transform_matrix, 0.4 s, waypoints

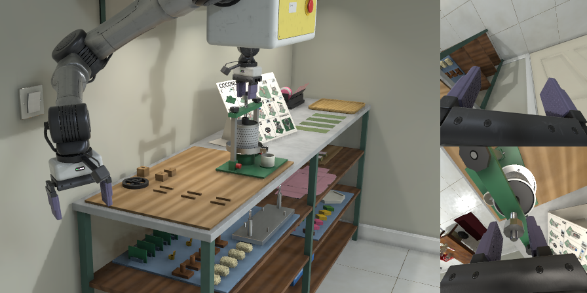R 270 -497 279, 0 0 -100, 97 -26 0, 40. L 168 517 228, -3 -9 -100, 53 84 -9, 94. Base. Camera -572 1347 668, 44 -85 -28, -89 -46 2
right matrix: 0.256 0.967 0.004 0.270 0.967 -0.256 0.000 -0.497 0.001 0.004 -1.000 0.279; gripper: 0.040
left matrix: -0.845 0.534 -0.035 0.168 0.535 0.841 -0.085 0.517 -0.016 -0.091 -0.996 0.228; gripper: 0.094
base: 0.000 0.000 0.000

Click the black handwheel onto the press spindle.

right matrix: 0.249 0.968 0.004 0.296 0.968 -0.249 0.000 -0.457 0.001 0.004 -1.000 0.306; gripper: 0.079
left matrix: -0.851 0.524 -0.032 0.168 0.525 0.847 -0.085 0.517 -0.017 -0.089 -0.996 0.228
base: 0.000 0.000 0.001
